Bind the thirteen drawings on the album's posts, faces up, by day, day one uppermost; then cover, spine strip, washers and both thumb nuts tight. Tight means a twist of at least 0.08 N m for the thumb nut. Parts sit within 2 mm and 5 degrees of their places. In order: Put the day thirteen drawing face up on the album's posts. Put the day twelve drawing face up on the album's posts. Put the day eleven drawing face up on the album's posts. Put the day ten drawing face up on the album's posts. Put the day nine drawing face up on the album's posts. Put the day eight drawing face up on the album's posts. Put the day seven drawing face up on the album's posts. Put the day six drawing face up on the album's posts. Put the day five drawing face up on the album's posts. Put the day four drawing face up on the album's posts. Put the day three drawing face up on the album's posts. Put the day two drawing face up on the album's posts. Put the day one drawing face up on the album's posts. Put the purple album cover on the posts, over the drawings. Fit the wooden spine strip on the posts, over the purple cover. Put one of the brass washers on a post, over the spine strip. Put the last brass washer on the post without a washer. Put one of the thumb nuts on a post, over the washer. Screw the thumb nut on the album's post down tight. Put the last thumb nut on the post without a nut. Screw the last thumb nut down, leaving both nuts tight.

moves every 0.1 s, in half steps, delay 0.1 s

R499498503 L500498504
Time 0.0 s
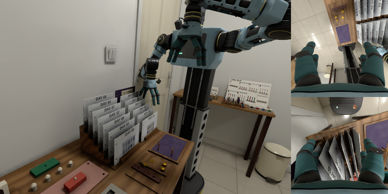C516 R509566457500600501569501427112t519434631i519566631m481566631r481434631e501534530 L538501388499600500431499572112t519566631i519434631m481434631r481566631e611463376

L500498504500498500500
R501492502 L501498502500488500500
R501484502e485492495 L501498502500472500500
R503470501e473486490 L503500501500446500500
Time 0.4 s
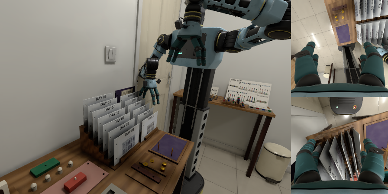C516 R509565457500600501569501427112t519434631i519566631m481566631r481434631e501534530 L538501389499600500429499570112t519566631i519434631m481434631r481566631e611463376

R500454500e459476485 L502500503500420500500
R497504502 L494502501500506500500
R497502502 L492500502
hold
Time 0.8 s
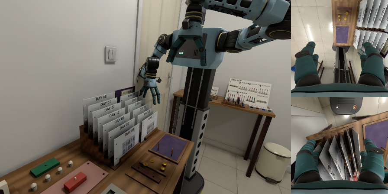C516 R509564457499600501569501427112t519434631i519566631m481566631r481434631e500533530 L539501388499600500417499555112t519566631i519434631m481434631r481566631e611463376

hold
hold
B500500499
B498502494
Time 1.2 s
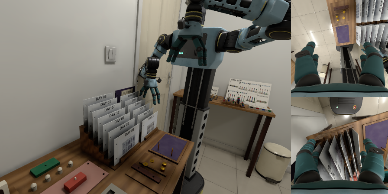C516 R509564457499600501569501427112t519434631i519566631m481566631r481434631e500533530 L538501388498600500425499566112t519566631i519434631m481434631r481566631e611463376

B494506485
B488512473
B483517461
B479522450
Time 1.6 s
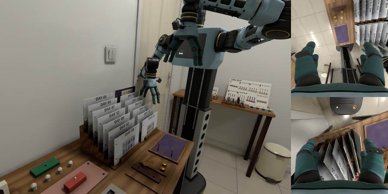C516 R510564462500600501565501424112t519434631i519566631m481566631r481434631e505533533 L535501391499600500428499570112t519566631i519434631m481434631r481566631e610463375

B476526441
B474530433
B471532427
B470534423
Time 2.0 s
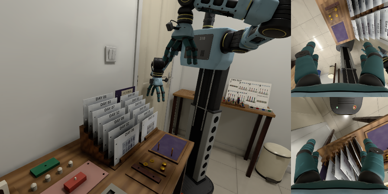C516 R521564474500600501550501414112t519434631i519566631m481566631r481434631e526533545 L533501400499600500442499581112t519566631i519434631m481434631r481566631e603463371

B468535420
B468536419
B468536420
B470535423
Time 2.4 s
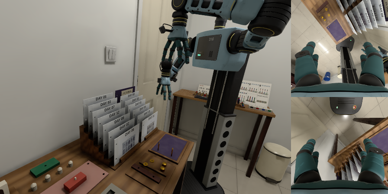C516 R537564487500600501529501404112t519434631i519566631m481566631r481434631e557533555 L532501413499600500462499593112t519566631i519434631m481434631r481566631e593463368

B472532427
B474529434
B477525442
B480521451
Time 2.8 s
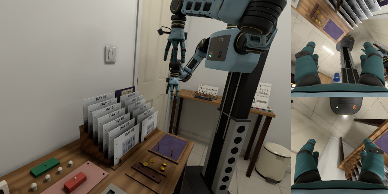C516 R553564495500600501509501400112t519434631i519566631m481566631r481434631e588533557 L532501423499600501482499598112t519566631i519434631m481434631r481566631e582463367

B484516462
B489511474
B494506486
B498504493
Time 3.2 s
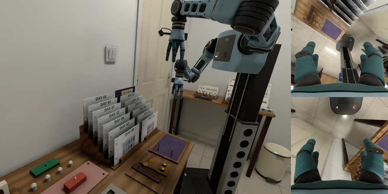C516 R561564497500600501498501400112t519434631i519566631m481566631r481434631e605533556 L534501428499600501492499600112t519566631i519434631m481434631r481566631e577463368

B498507491
B496514482
B493523471
B490532461
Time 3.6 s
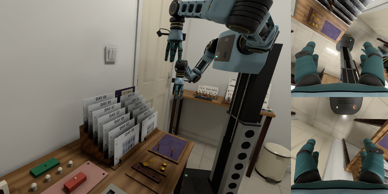C516 R563564498501600501494501400112t519434631i519566631m481566631r481434631e609533554 L532501430499600500496500600112t519566631i519434631m481434631r481566631e575463367

B488539452
B487545444
B486551437
B485556430
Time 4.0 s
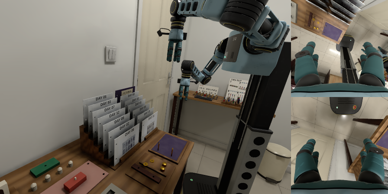C516 R572564491501600501480501402112t519434631i519566631m481566631r481434631e624533542 L532500428499600501511499599112t519566631i519434631m481434631r481566631e565463361

B484560425
B483564421
B483566419
B483567418
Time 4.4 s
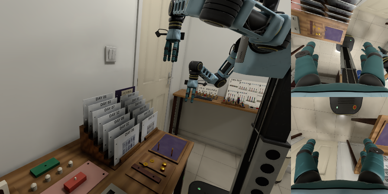C516 R583564481501600501459501409112t519434631i519566631m481566631r481434631e644533520 L530501429499600501532499595112t519566631i519434631m481434631r481566631e548463356

B483566418
B483565419
B484563421
B484560426
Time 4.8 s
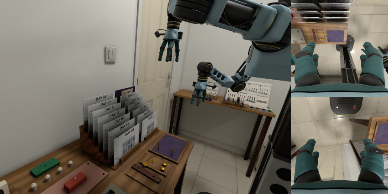C516 R591564467501600501438501421112t519434631i519566631m481566631r481434631e660533491 L528501428500600501554499584112t519566631i519434631m481434631r481566631e528463354

B485556431
B486551437
B487545444
B489537453
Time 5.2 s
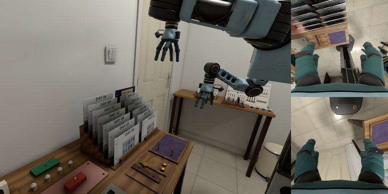C516 R596564454501600501424501435112t519434631i519566631m481566631r481434631e668533463 L526501429500600502569499572112t519566631i519434631m481434631r481566631e511463356

B491530462
B493523472
B495515482
B498506492
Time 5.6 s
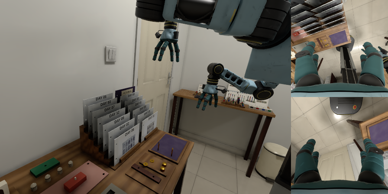C516 R597564448501600500418501443112t519434631i519566631m481566631r481434631e671533447 L525501430500600501576499565112t519566631i519434631m481434631r481566631e502463359

hold
hold
hold
hold
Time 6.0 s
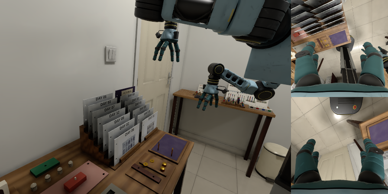C516 R598564448501600500417501444112t519434631i519566631m481566631r481434631e671533445 L525501430500600501577499564112t519566631i519434631m481434631r481566631e501463360

hold
R501502497 L500502496
R502516499e498516501 L502514499e501516502
R503534501e498534501 L504534500e501534502
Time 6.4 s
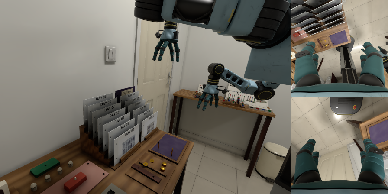C516 R598564447501600500417501444112t519434631i519566631m481566631r481434631e671533445 L525501430500600502577499564112t519566631i519434631m481434631r481566631e501463359

R503552501e500550500 L504552500e501552502
R502564499e502556499 L502564499e500560500
R502566499e502558499 L502566499e500562500
R502560496e500558500 L502560499e501560502
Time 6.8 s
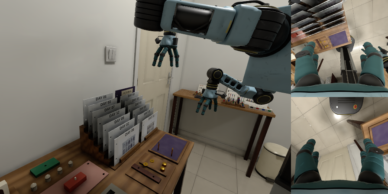C516 R598572448501600500417501444112t519434631i519566631m481566631r481434631e671539445 L525509430500600501577499564112t519566631i519434631m481434631r481566631e501470359

R502546499e497556502 L503544498e502554503
R502526499 L503526498
hold
hold
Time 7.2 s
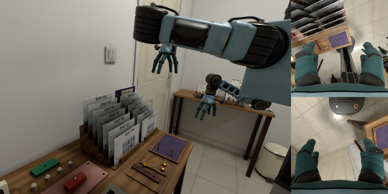C516 R598579448501600500417501444112t519434631i519566631m481566631r481434631e671548445 L525516430500600501577499564112t519566631i519434631m481434631r481566631e501478359

hold
R499500498498498504500t500502500i500498500m500498500r500502500 L501504497500496500500t500498500i500502500m500502500r500497500
R495498496496496509500t500512500i500488500m500488500r500512500e510494513 L499508498503490501500t500488500i500512500m500512500r500488500
R487494494492492518500e520488518 L495518499505478501500t500488500i500512500m500512500r500488500
R481492491488488528500t500511500i500489500m500489500r500511500e528488516 L489530497510466501500t500489500i500511500m500511500r500489500
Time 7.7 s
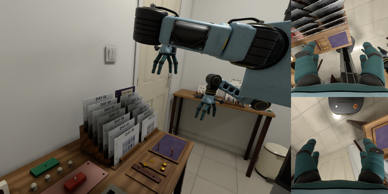C516 R597579447500600499418499443109t519438631i519563632m481563632r481437632e671549445 L525517430500600502576499565110t519563631i519437631m481437631r481563631e501479359

R471488489481484539500t500511499i500490499m500490499r500510499 L484544496513452502500t500489500i500511500m500511500r500489500
R462484487477478551500t500511500i500489500m500489500r500511500 L476558495514440501500t500489500i500511500m500511500r500489500
R452482486471474561500t500511500i500489500m500489500r500511500 L470570497517426502500t500489500i500511500m500511500r500489500
R444482487467470570500t500512500i500488500m500488500r500512500 L466578497522416501500t500489500i500511500m500511500r500489500
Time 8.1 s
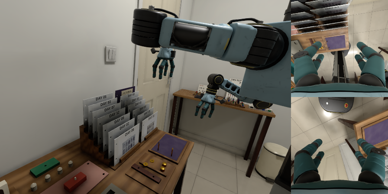C516 R593578446483598490424481438080t519453631i519549631m481549631r481451631e676547446 L523522430498600507559495580080t519547631i519451631m481451631r481549631e500482355

R441480486464468577500t500512500i500489500m500489500r500511500 L464580498523410503500t500489500i500511500m500511500r500489500
R441478486463468580500t500512500i500489500m500489500r500511500 L465582495524408502500t500489500i500511500m500511500r500489500
R439478487464468581500t500512500i500488500m500488500r500512500e511514463 L466584494524406502500t500488500i500511500m500511500r500489500
R436480489464470581500t500512500i500488500m500488500r500512500e488520463 L466586494524406502500t500488500i500512500m500512500r500488500
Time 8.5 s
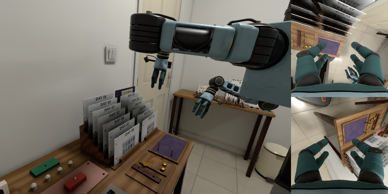C516 R583575443453582467450444434054t519467631i519536631m481536631r481464631e683547443 L517535430492598516518486597055t519534631i519463632m481463632r481537631e499487348

R434482490464470581500t500505500i500488500m500488500r500512500e463526464 L466588494524406502500t500487500i500512500m500512500r500488500
R434482490463470580500t500506500i500494500m500494500r500506500e437528465 L465588495524406502500t500487500i500513500m500513500r500487500
R435484487463470580500i500494500m500494500r500506500e413528463 L467588496523408503500t500494499i500513499m500513499r500487499
R437486484464470577500t500505499i500494498m500494498r500506498e396522469 L469582495523410503500t500495499i500506499m500506499r500494499
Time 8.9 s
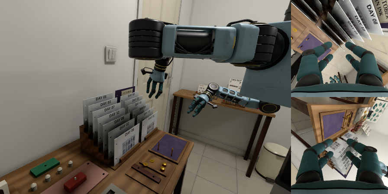C516 R572571440433549444490419442031t519477631i519524631m481524631r481476631e679551438 L511549429481596521469473591027t519519632i519476632m481476632r481523632e499491344

R441488483467472570500t500512496i500482494m500482494r500518494 L474574495520418502500t500498500i500506500m500506500r500494500
R447488485472476563500t500500499i500498500m500498500r500501500 L475564494520428502500t500493498i500508497m500508497r500492497
R457488486478482550500t500497501i500502501m500502501r500498501 L481552495515442503500t500499500i500503500m500503500r500497500
R466488490483486538500t500494502 L485542497513454502500t500492497i500512495m500512495r500488495
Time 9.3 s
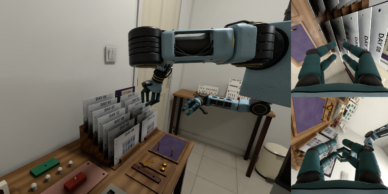C516 R563569438432510427530414460011t519486629i519513629m481513629r481487629e663553434 L506561429471593521433464565012t519514631i519485631m481485631r481515631e500496345

R479490492489490525500 L494528497507470500500t500502501i500498501m500498501r500502501
R489494497493494516500 L498516497504482500500
hold
hold
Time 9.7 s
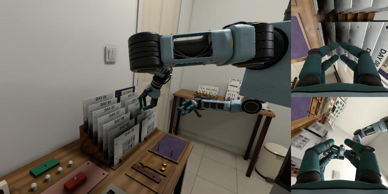C516 R558567436437492423548418470023t519480631i519519631m481519631r481481631e653552435 L504566428466592519421461548007t519512630i519489630m481489630r481511630e500499346

hold
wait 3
R503498498
R505498497 L506498499
hold
